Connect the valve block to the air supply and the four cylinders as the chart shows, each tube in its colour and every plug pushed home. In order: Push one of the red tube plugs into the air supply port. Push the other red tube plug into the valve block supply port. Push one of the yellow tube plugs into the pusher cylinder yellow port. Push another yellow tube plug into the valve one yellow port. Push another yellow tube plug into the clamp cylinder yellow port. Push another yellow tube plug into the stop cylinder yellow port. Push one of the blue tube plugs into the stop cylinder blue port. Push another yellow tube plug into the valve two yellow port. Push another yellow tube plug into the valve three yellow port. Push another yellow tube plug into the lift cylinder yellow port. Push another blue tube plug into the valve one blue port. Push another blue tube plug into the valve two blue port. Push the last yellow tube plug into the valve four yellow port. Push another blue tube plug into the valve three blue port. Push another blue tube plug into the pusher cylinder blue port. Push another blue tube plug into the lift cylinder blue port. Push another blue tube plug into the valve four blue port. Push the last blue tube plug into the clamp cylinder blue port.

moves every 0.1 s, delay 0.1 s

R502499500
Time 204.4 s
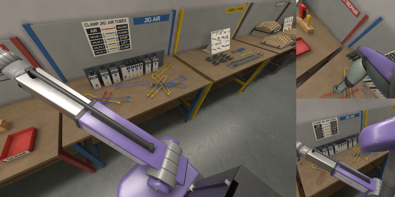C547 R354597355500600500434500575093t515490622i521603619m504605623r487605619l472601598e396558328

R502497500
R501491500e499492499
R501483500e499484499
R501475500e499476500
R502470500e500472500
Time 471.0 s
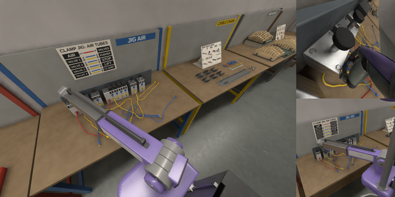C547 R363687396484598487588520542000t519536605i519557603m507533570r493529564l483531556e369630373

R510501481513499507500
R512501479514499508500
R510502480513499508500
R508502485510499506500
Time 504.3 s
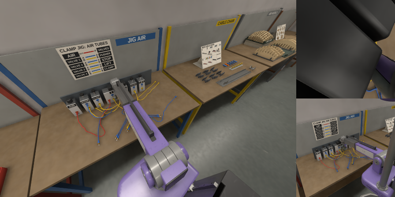C547 R425695435452585477573553543012t517526604i517570606m506536586r491532578l482532570e443634409

R522470491502488497500
R529478497504481496500
R532485506505474495500
R533490511506472494500
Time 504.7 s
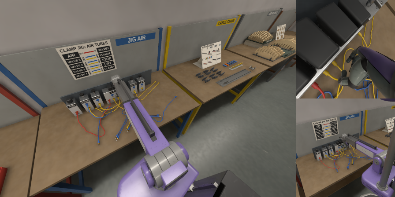C547 R433686433460587473566548557012t517526604i517570606m506536587r491532579l482532570e450627405

R533491513507471494500
R533491512508472495500
R533490510508472496500
R533490510509472497500
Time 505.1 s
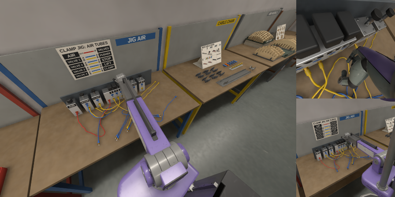C547 R446683437477592469543538582012t517526604i517570606m506536587r491532579l482532570e461625405

R533491510509471498500
R533492510509471499500
R533492510509472499500
R534491511509472500500
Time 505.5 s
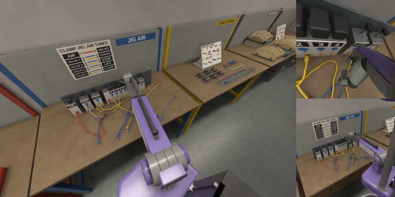C547 R459680441491596473510528596012t517526604i517570606m506536587r491532579l482532570e474623404

R533491511509472501500
R533492511509471502500
R533497510509471502500
R534506510509471503500
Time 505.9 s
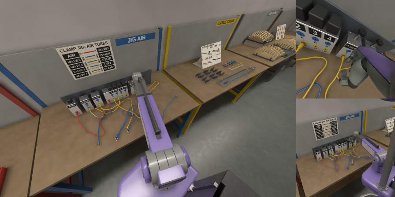C547 R471677446498598482474516595012t517526604i517570606m506536587r491532579l482532570e491623405

R533518510508472504500
R533530511507472505500
R531536512507473505500
R528535510506476505500
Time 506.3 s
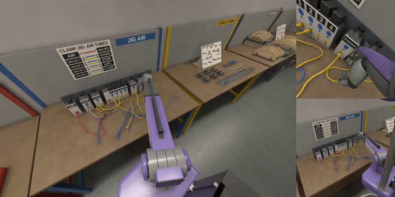C547 R483685450498600492441505581012t517526604i517570606m506536587r491532579l482532570e508633410

R523529508505480505500
R518522505503484504500
R512515503502489502500
hold
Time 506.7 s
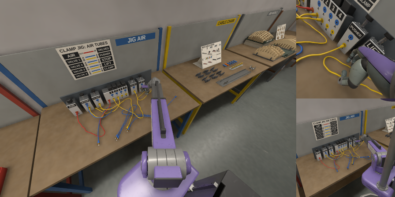C547 R491695454493600496423497563012t517526604i517570606m506536587r491532579l482532570e519643416

hold
hold
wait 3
R499499499
hold
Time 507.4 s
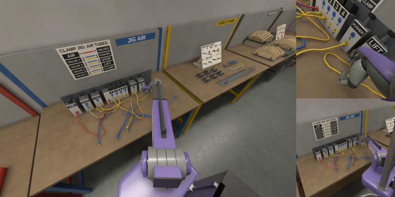C547 R492697454493600497421497561012t517526604i517570606m506536587r491532579l482532570e519643417

hold
hold
R500500499t500501500i500498499
R498505497500499500500t500502500i500497499
R496511495500498500500t500501500i500499500
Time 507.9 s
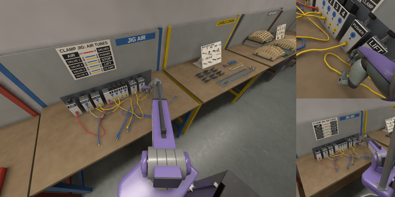C547 R492697453493600497421497561011t517527604i517569605m506536587r491532579l482532570e519644416

R493517492500497500500t500502499i500498499
R492520492500496501500t501504498i501495498m501499497r500499496l501499498
R493520493t501500500i500499500m501500500r500500499l500500501
R496518495t500499501m500500501
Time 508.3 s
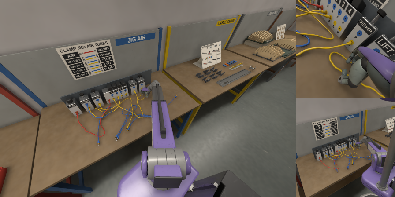C547 R489704451493600496418496558006t518530603i518565604m507536585r491531577l482532569e517650415

R498515496r500500501
R499510497
R499506498i500501500
R500503499
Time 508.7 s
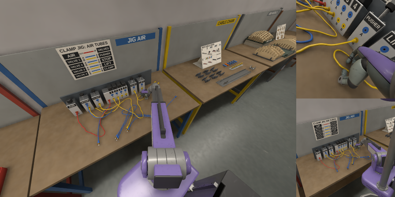C547 R488709450493600496418496558008t517528603i518567605m506536587r491532579l481532571e517654414

hold
R500501500
hold
Rt501499502
hold
Ri499501501
Rt501498501
R500502499t500502501i500497500
R500503499t500505500i501495499
R500504499t500504500
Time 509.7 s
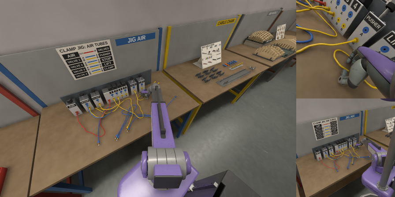C547 R488709450493600496418496558008t517528604i518567605m506536587r491532579l481532571e517654415

Ri501495499
Rt500502501i500496500
Ri500496500
Rt500503502i500496500
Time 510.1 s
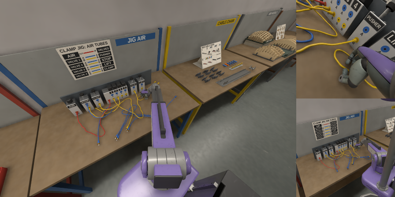C546 R488709450493600496418496558002t517532603i519561604m506536587r491532579l481532571e517654415

Rt501503501i501496499
Rt501504501i501496499
Ri501496499
Rt500503502i500496499
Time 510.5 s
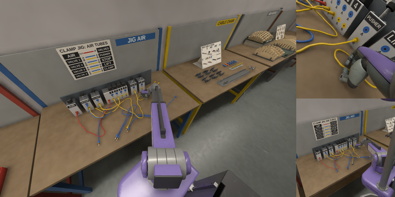C546 R488709450493600496418496558000t517536602i520556603m506536587r491532579l481532571e517654415

Rt500503502i500496499
Rt500503502i500496499
Rt500500502i501496499
Rt501501500i501497498l501500500
Rt501508497i502491494m500499497r500499496l501500498
R499497501t502514493i503486489m500498496l502499496
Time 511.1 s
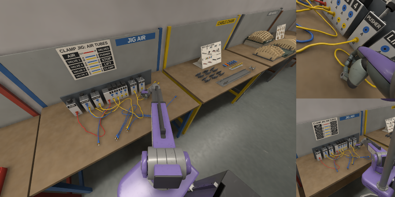C547 R488709450493600496418496558000t518539602i520554603m506536587r491531578l482532570e517654415

R500490500500499499500t502516491i503485487m500498496r500499496
R507482496499497499500i504484487m500498496r500499496l502500496
R517475489499495498500m501498496r500499496l502500496
R530475481498492497500i504484486m501499496r500499496
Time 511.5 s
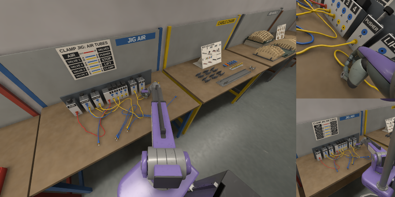C547 R491704448494600495416498555000t517539603i519553604m506533581r491530574l483531565e519649414

R540479474498488495500t502516490m500499496r500499496l501499496
R548484470497486495500m500499496r500499496l500499496
R551487468497485495500m500499496r500499496
R551490468498484496500m500499496r500499496l500500497
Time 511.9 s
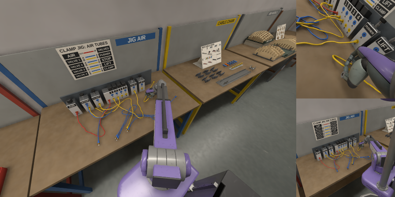C547 R507697438501600493409504541000t517540603i519554604m507532577r491529570l483530560e531642409

R550491467498483497500m500499496r500500496
R550493466499482498500m500500496r500500496
R551495467499482499500r500500496l501501499
R552496466499482499500m500501498r500500496
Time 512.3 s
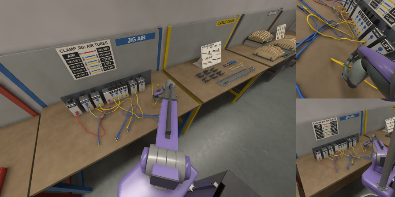C547 R526695426505600493402506520000t517540603i519554604m507532572r492529566l483531557e546639403

R551497466499482499500m500501498
R550497465499482499500
R550498465499482499500l500500501
R547506467499481499500
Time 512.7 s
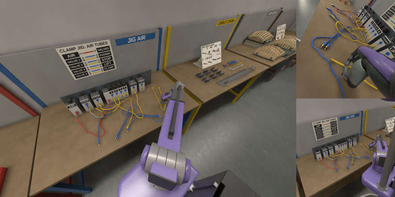C547 R545693413507600494400507497000t517540603i519554604m507533570r492529565l483531556e560638397

R542516472499482499500
R528528483499486500500
R513534495499491500500
R502532503
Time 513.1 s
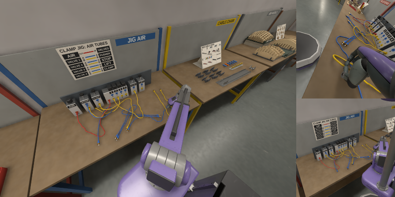C547 R556702406508600495402506479000t517540603i519554604m507533570r492529565l483531556e569646396

R499523504
R499513502
hold
hold
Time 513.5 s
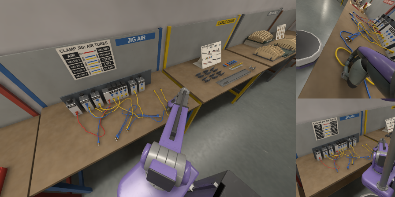C547 R556709407508600495403507478000t517540603i519554604m507533570r492529565l483531556e568651398

hold
hold
hold
hold
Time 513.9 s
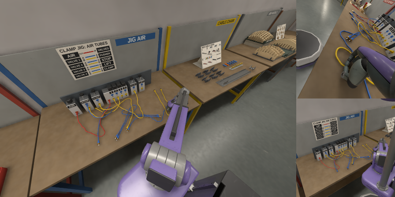C547 R556709408508600495403507478000t517540603i519554604m507533570r492529565l483531556e568651398

hold
hold
hold
Rt502515490i504484487
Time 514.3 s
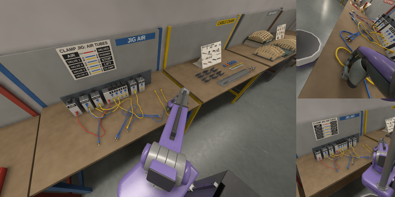C547 R556709408508600495403507478000t517540603i519554604m507533570r492529565l483531556e568651398

Rt501508494i502492492m500500504r500500502l500500502
R500498500t500496500i499505499m500502507r500499506l500500506
Rt500488501i498515501m499503514r500502508l500501509
Rt499486502i497516502m499503512r500502507l500500508
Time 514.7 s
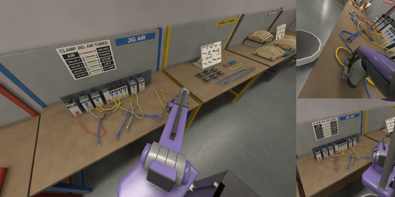C547 R556708408508600495403507478000t518536603i519558603m507534577r492528570l483531561e568651398

Ri498512502r500501505
Rt500496500m500501504r500501503l499500502
Rr499501503l500501502
Rr499501503l500501505
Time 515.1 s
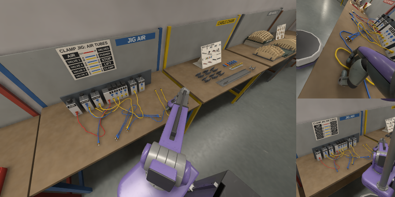C547 R556708408508600495403507478011t517526604i517569605m506536586r492530576l482531566e568651398

hold
R499498499
R499491499i500501501
R500483501
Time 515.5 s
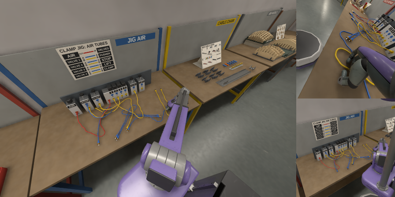C547 R556707407508600495403507478012t517526604i517570605m506536586r491531579l482532570e568650397

R500474505i500499500
R498469509
R496469513
R495473516
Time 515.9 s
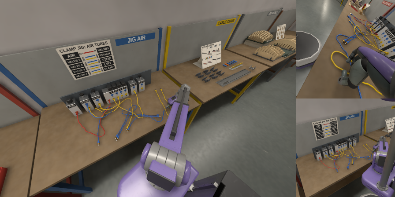C547 R555697410508600495403507478011t517526604i517569605m506536586r491531579l482532570e568641400

R495484517
R495494515
R497500509
hold
